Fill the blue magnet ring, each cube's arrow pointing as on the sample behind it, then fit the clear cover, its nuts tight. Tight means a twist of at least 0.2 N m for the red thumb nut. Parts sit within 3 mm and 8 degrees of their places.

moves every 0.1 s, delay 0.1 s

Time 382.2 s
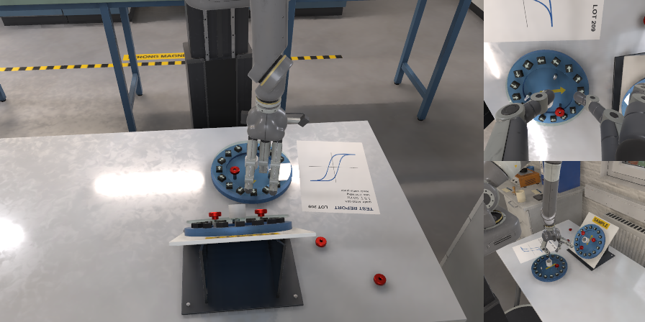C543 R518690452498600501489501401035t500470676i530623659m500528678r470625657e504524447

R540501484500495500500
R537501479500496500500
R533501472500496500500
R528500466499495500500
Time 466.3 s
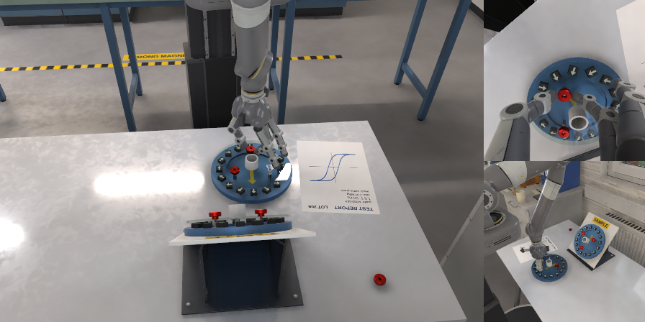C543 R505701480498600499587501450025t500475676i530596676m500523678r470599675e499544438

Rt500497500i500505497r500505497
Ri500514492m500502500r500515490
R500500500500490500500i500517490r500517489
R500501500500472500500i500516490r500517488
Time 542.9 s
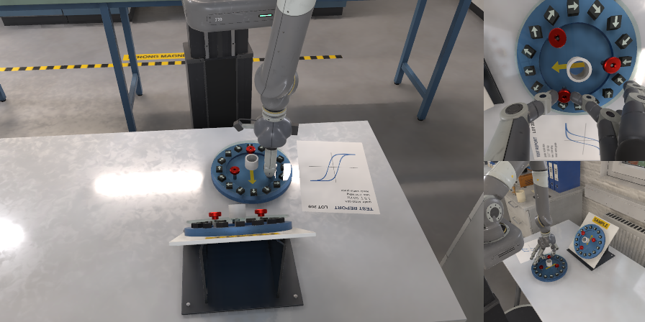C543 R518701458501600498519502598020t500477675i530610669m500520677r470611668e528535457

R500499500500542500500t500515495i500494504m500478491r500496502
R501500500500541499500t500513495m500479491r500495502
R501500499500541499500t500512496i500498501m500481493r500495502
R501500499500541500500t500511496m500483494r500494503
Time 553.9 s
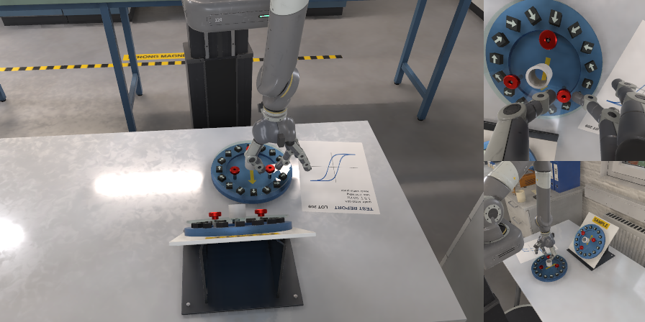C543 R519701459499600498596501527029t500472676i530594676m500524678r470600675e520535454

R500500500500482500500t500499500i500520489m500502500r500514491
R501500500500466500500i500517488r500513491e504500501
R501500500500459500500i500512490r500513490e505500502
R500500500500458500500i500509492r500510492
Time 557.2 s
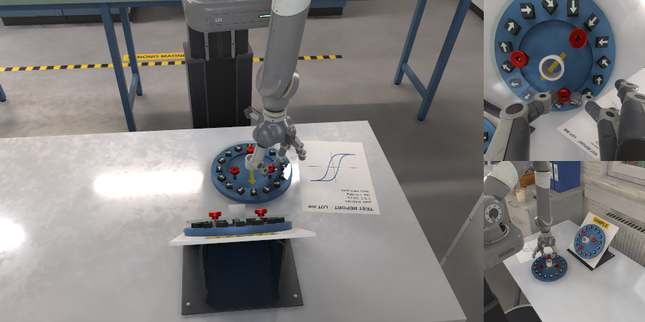C543 R518701458500600498580501560020t500476675i530599675m500520677r470598675e521535454

R500500501500524500500t500513496m500483494
Rr500497501
hold
hold
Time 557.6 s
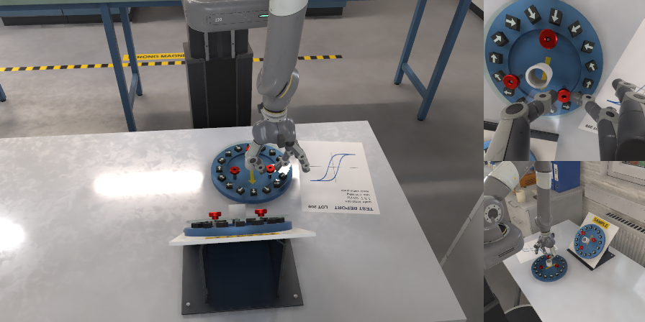C543 R519701458499600498596501527020t500476676i530595676m500520677r470595676e519535453

Rt500507498m500492497
Rt500500499m500499500
Rt500498500m500501500
Rt500497500m500502500
R500500501500500500500t500497500m500504500
Rt500497500
hold
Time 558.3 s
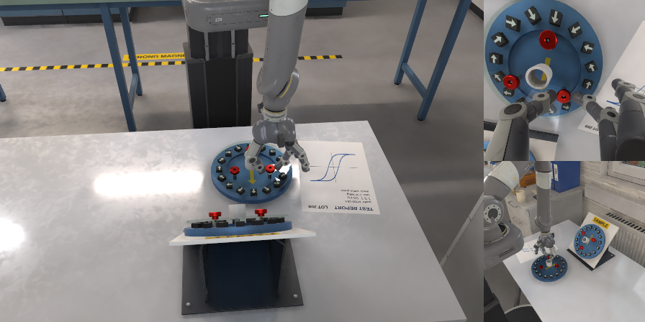C543 R519701459499600498596501527026t500473676i530595677m500523677r470594676e519535453

Ri500515492m500502500r500515492
R499500499500490500500i500520488r500520489
R499500499500473500500i500521487m500502501
R500500500500462500500i500516489r500515490
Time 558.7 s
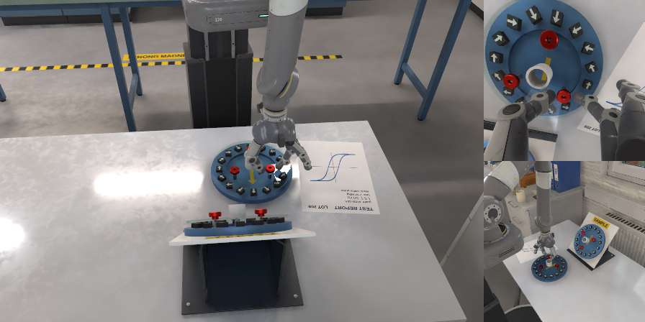C543 R518701459500600498595501533031t500471676i530606671m500526677r470606671e519535453

R500500500500458500500i500511491r500512491
R500500500500458500500i500507494r500509492
R499500499500459500500r500505495
R500500499500459500500i500505496
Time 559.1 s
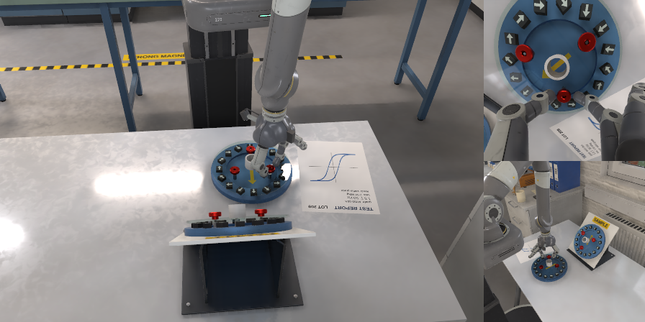C543 R518701458501600498558501581033t500471676i530620661m500527678r470622660e523535455

R500500500500459500500
R500500500500458500500r500501499e511500506
R500499500499459501500e511500506
R500499500499469500500e509500505
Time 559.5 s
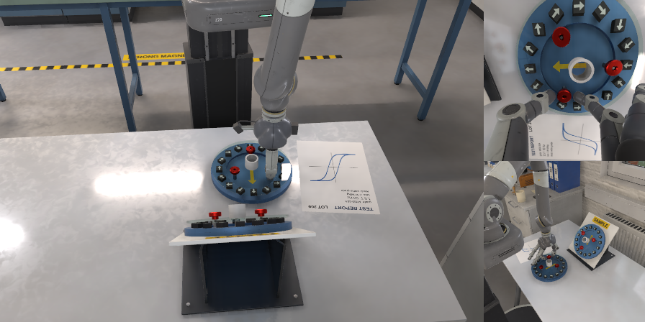C543 R518701457502600499497501600033t500471676i530624657m500527678r470624657e527535457

R500500500500486500500
hold
hold
R500500500500500500500
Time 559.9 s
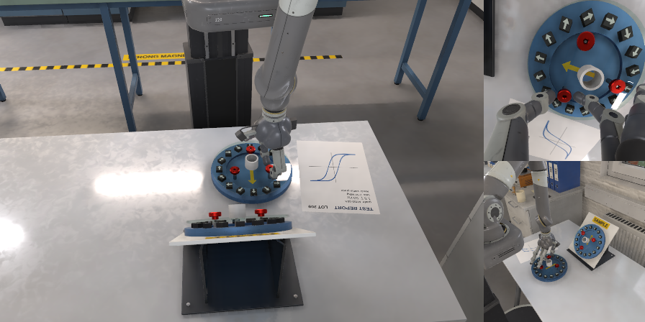C543 R518701457502600500469501595033t500471676i530625657m500527678r470624657e530535458

hold
hold
Rt500505500m500494500
hold
Rt500505500m500494500
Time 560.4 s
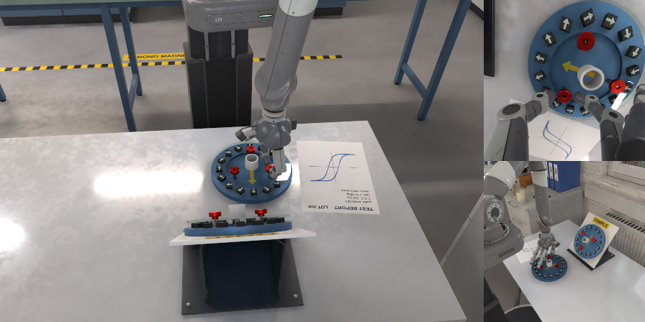C543 R519701457502600500468501595032t500472676i530625657m500526678r470624657e530535458

Rt500503499i500499501m500495498r500500501
Rt500507498i500496503m500488496r500498502
Rt500511496i500493506m500482493r500493506
R500499500500510500500i500493506r500493506
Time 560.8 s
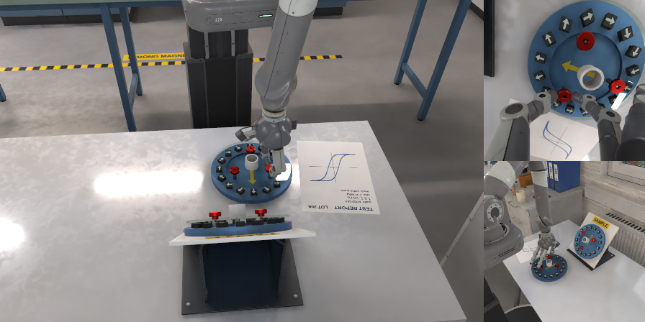C543 R518701457502600500469501595023t500476676i530624658m500522678r470625657e530535458

R500499500500527500500t500511496i500492506m500482493r500492506
R500500500500538500500i500492506m500483494r500492506
R500499500500542500500t500510497i500492506m500484495r500492506
R500499500500542500500i500492505m500485495r500492505
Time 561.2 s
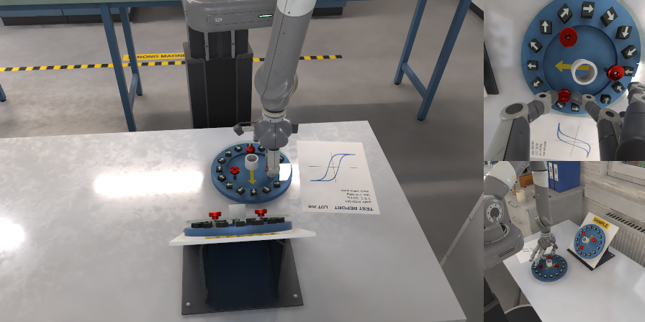C543 R518701457502600499503501600021t500477675i530614665m500521678r470615664e527535457

R499500500500542500500t500509497i500492505r500492505
R500500500500541500500i500492505m500486495r500492505
R500500500500541500500t500508498i500492504m500488496r500492505
R500500500500541500500t500507498r500492505
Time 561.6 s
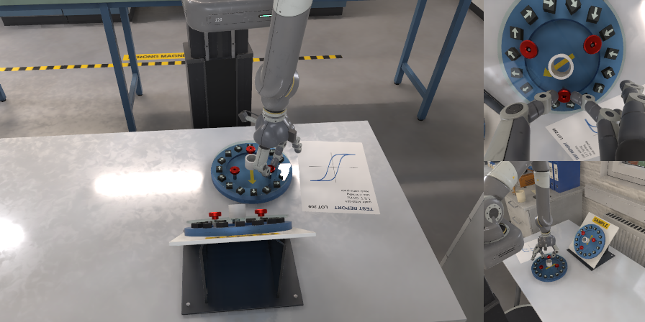C543 R518701458500600498563501578021t500476675i530605671m500521678r470606671e523535455

R500500500500541500500i500496502m500489496r500493503
R500500500500532500500t500507498i500495502m500490496r500496502
R500500500500515500500t500506498r500498501
Rm500491497r500497501
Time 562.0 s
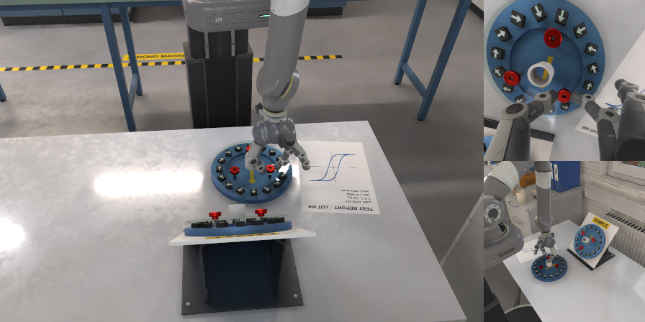C543 R519701458499600498596501530021t500476676i530599675m500521678r470597675e520535454

Rt500507498m500490497r500497501
Rt500508497m500488496
Rt500504499m500494498r500501500
Rt500499500m500499500r500502499
Rt500498500m500501500
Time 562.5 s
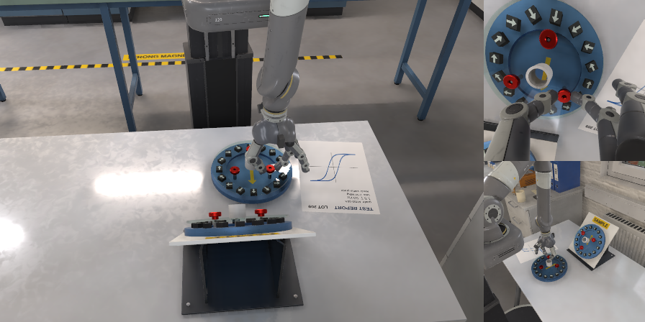C543 R519701458499600498596501527023t500475676i530595676m500522678r470596676e520535454

Rt500497500m500503500
Rt500496500m500504500
hold
Ri500510495m500503500r500510495
Ri500519489m500502500r500516491
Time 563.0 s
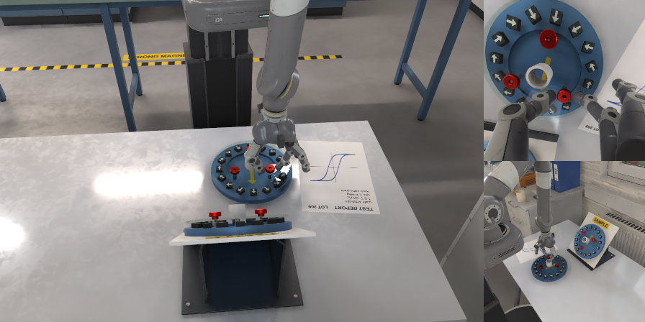C543 R519701458499600498596501527031t500472676i530595676m500525678r470596676e520535454

R499500500500490500500i500520488r500517490
R499499500500473500500i500518487r500516489
R500499501500462500500i500511492r500513490e504499502
R501500500500459500500i500508494r500510492e505500502
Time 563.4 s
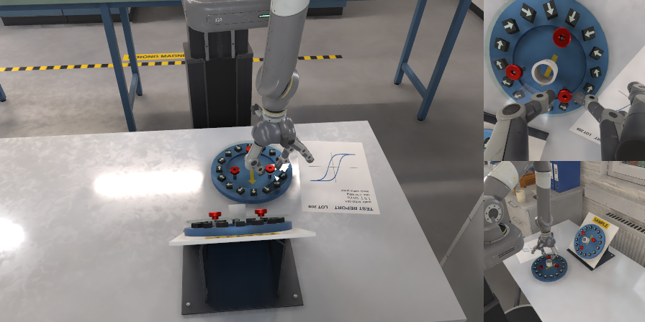C543 R518701458500600498585501552033t500471676i530617662m500527678r470616664e521535454

R500500499500458500500i500505496r500506495e508500504
R500500499500458500500r500504497e510500505
R500500500500459500500
R499500500500459500500i500501499
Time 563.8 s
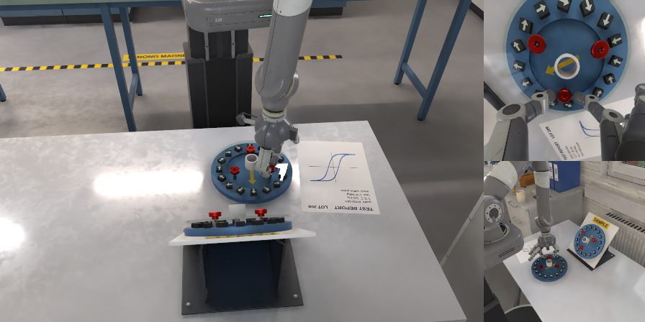C543 R518701458501600499536501593033t500471676i530624658m500527678r470625657e524535455

R500500500500459500500
R500500500500459500500
R500499500500469500500
R500499500500486500500
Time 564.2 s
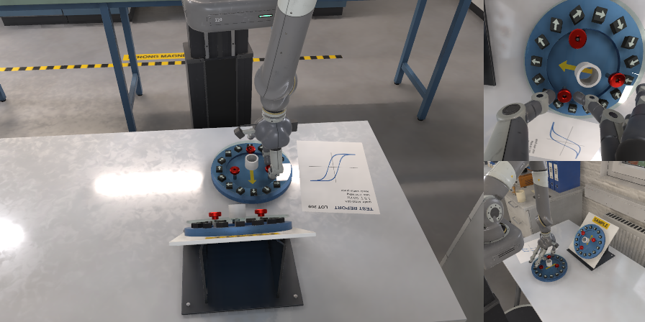C543 R518701457502600500475501597033t500471676i530624657m500527678r470625657e528535458

R500500500
hold
hold
R500500500500500500500t500505500m500495500
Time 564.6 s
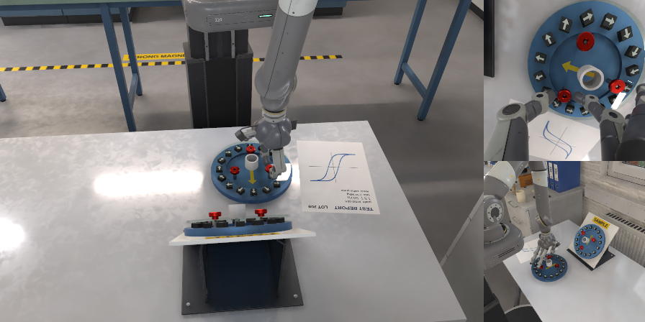C543 R518701457502600500469501595033t500471676i530624657m500527678r470625657e529535458

hold
Rt500505500m500495500
Rt500503499m500495498
Rt500508497i500495504m500487495r500497503
Rt500513495i500493506m500479492r500492506
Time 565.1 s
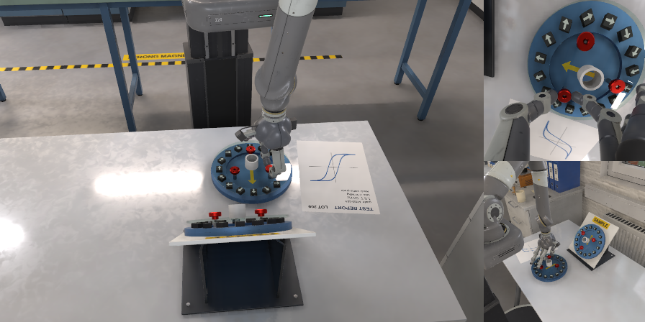C543 R518701457502600500469501595024t500475676i530624657m500523678r470625657e529535458

R500500500500510500500i500492506r500492507
R501499500499527500500t500513495i500492506m500479492r500492506
R501499500499538500500i500492506m500480492r500492506
R500500500500541500500i500492505r500492506
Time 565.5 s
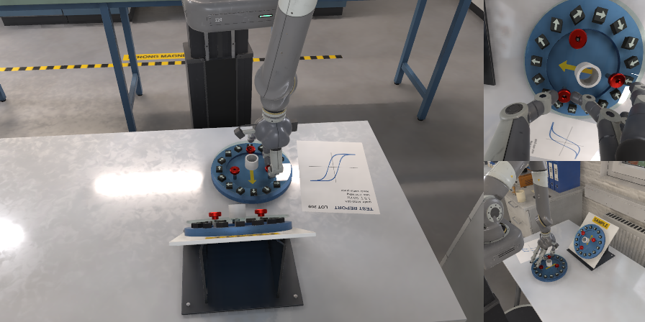C543 R518701457502600499488501599021t500477675i530616663m500521677r470617663e529535458

R500500499500542500500t500512496i500492505m500481493r500492505
R500499500500542500500i500492505r500492505
R500499500500541500500i500492504
R500500500500541499500i500492504r500493504
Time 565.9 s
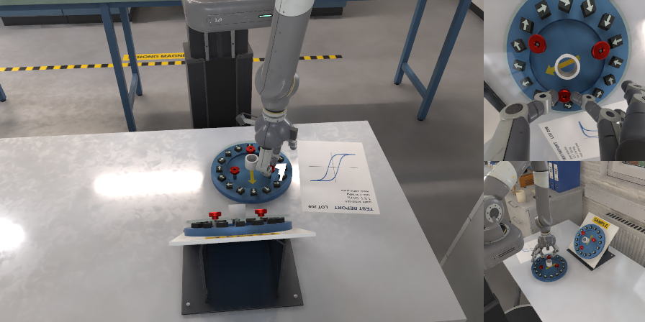C543 R518701458501600498550501587021t500477675i530607670m500521677r470607670e525535456

R500500500500542499500i500493504m500482493r500494503e486500493
R501499500500541500500e488499495
R501499500500531500500t500511496i500496503m500483493r500496502
R500499500500515500500i500496502m500483494r500496502
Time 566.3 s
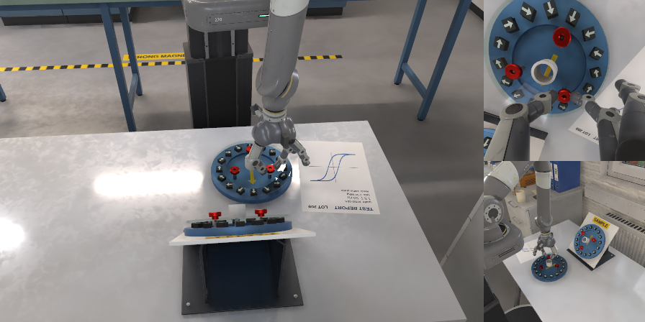C543 R518701458500600498592501539021t500476675i530599674m500520677r470600674e520535454

Rm500484494
hold
Rr500498500
hold
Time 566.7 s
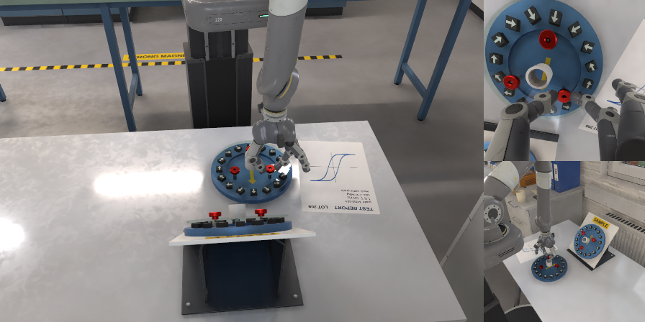C543 R519701459499600498596501526021t500476675i530595676m500520677r470596676e519535453

Rt500508498m500488496
Rt500503499m500496499r500501500
Rt500499500m500501500
Rt500498500m500502500r500501500
Rt500497500m500503500
Rt500497500m500503500
hold
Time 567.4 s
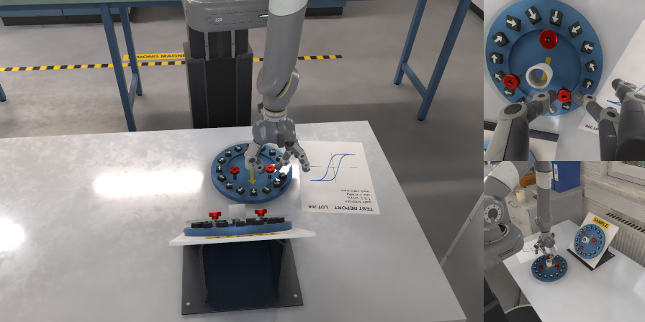C543 R519701459499600498596501527027t500474676i530595676m500523678r470596676e519535453

Ri500511494m500503500r500511494
Rt500499500i500517491r500517490
Rt500499500i500517491r500517490
R500500500500497500500t500499500i500516490r500516489
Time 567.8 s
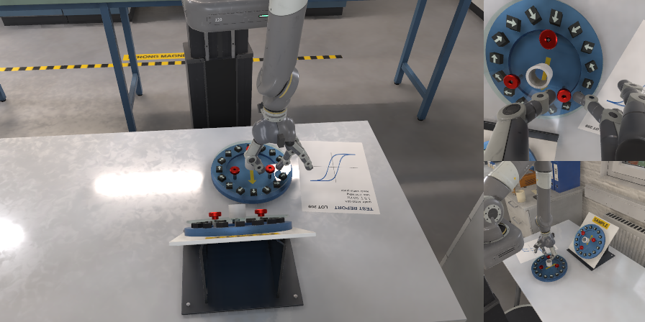C543 R519701459499600498596501527031t500472676i530607670m500526678r470608670e519535453

R500500500500482500500t500499500i500514489r500513491
R500500500500466500500i500511491r500510492
R500500500500459500500
R500500500500458500500
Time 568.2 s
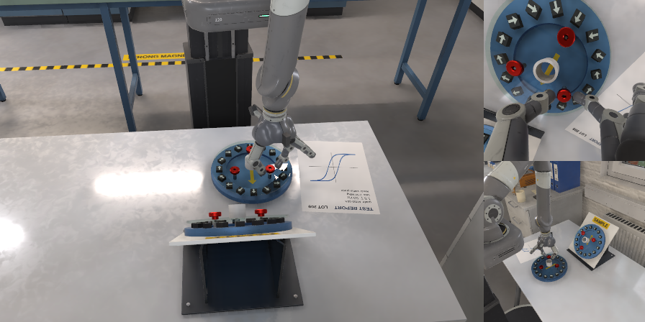C543 R518701458500600498581501559033t500471676i530622659m500527678r470623659e521535454

R500500500500458500500
R500500500500459500500i500501499r500501499
R500500500500459500500
R500500500500459500500
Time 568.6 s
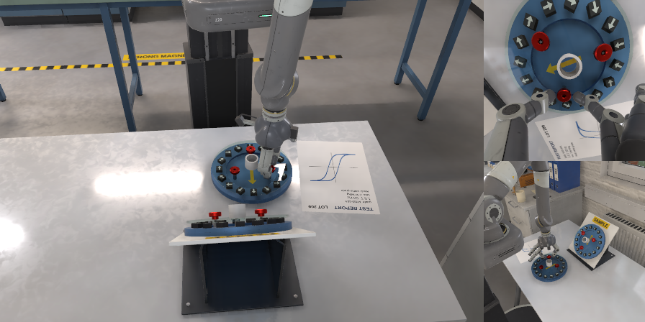C543 R518701458502600499529501596033t500471676i530624657m500527678r470624657e525535456

R500500500500459500500
R499500500500462500500e511501506
R500500501499477500500e508501504
R500500501499493500500e503500501
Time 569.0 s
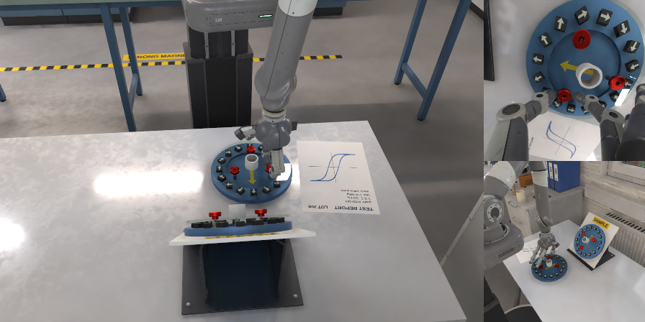C543 R518701457502600500471501596033t500471676i530625657m500527678r470625657e529535458

Re501500500
hold
Rt500504500m500496500
R500500500t500505500m500495500
hold
